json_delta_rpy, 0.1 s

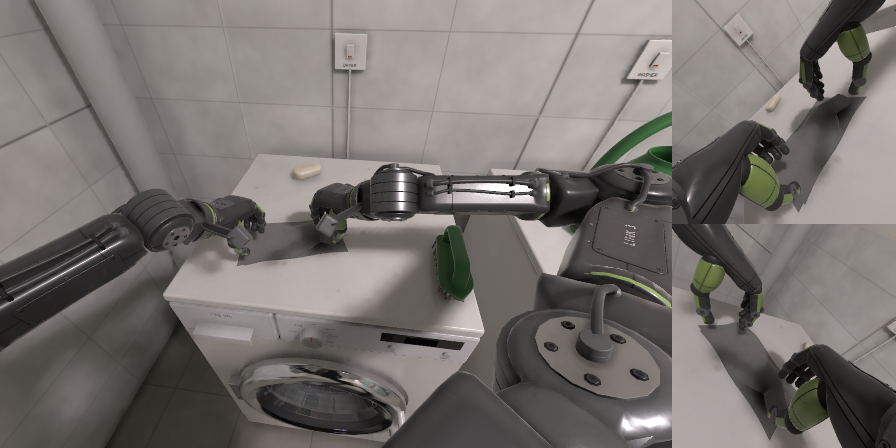R 453 -310 63, 25 0 -97, 97 -1 25, 40, tips 15 19 124, 21 74 126, 4 75 125, -12 75 121, -28 77 109. L 525 -174 57, 14 -19 -97, -54 81 -23, 41, tips 15 -19 124, 21 -74 125, 4 -75 125, -13 -75 121, -27 -77 109. Camera 88 -53 469, 59 -46 -66, -61 -79 0

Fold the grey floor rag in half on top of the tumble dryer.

{"right": {"position": {"x": 6.2, "y": -4.3, "z": -1.9}, "rotation": {"roll": 0.0, "pitch": -2.5, "yaw": 0.0}}, "left": {"position": {"x": 3.3, "y": -1.4, "z": -1.9}, "rotation": {"roll": -1.3, "pitch": -0.9, "yaw": 0.0}}}
